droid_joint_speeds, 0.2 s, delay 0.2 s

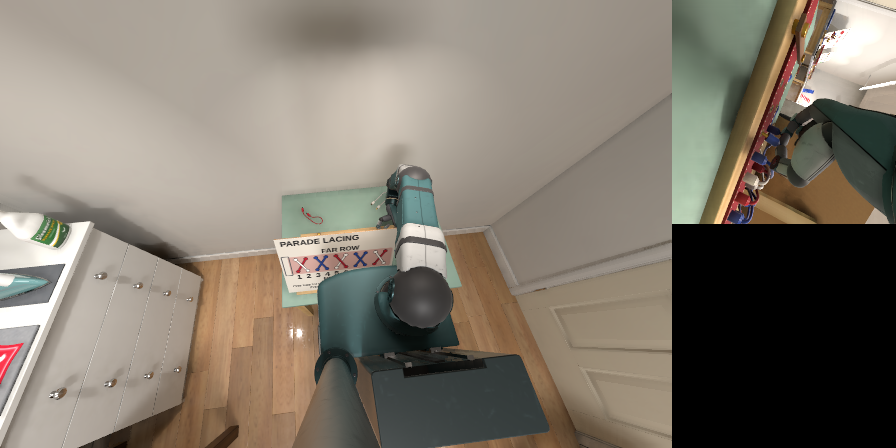R joints 17 97 52 102 106, 392 -70 53, -50 75 -43, -83 -55 0, 0, tips 18 35 107, 21 49 107, 6 44 65. Torso joints 834. Base. Head -6 63. Camera 2 167 965, 45 -4 -89, -10 -100 0

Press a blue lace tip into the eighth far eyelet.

[0.01, 0.06, -0.13, 0.07, -0.01, 1.00, 0.000, 0.005, 0.000, 0.004, -0.005, -0.005, 0.000, 0.005, -0.005, 0.000, 0.000, 0.000, 0.00, 0.00, 0.00]
